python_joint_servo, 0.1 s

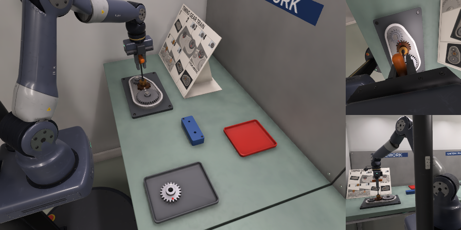R joints -40 37 73 0 70 -54, 448 322 137, 0 0 -100, 100 7 0, 17. Torso joints 491. Base. Camera 309 -533 664, 22 68 -69, 95 -33 -2
arm.servo_j([-0.691, 0.652, 1.266, 0.004, 1.222, -0.950])
arm.gripper.move(0.017)
torso.move(0.491)
base.move(0.000, 0.000, 0.000)

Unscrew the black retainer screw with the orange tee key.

arm.servo_j([-0.694, 0.653, 1.263, -0.006, 1.228, -1.379])
arm.gripper.move(0.000)
